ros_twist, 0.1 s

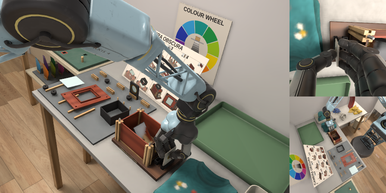R 608 -434 91, 0 14 -99, 4 99 14, 1, tips 0 -14 176, 30 9 178, 0 10 178, -30 11 178. Camera 55 -749 768, 62 52 -59, 69 -72 10

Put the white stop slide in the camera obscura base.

twist: {linear: {x: 0.001, y: -0.001, z: 0.013}, angular: {x: 0.00, y: 0.00, z: 0.00}}
gripper: {position: 0.001}
thumb: {thumb_x: 0.000, thumb_y: -0.011, thumb_z: -0.001}
index: {index_x: 0.000, index_y: 0.013, index_z: 0.004}
middle: {middle_x: 0.000, middle_y: 0.011, middle_z: 0.004}
ring: {ring_x: 0.000, ring_y: 0.013, ring_z: 0.004}
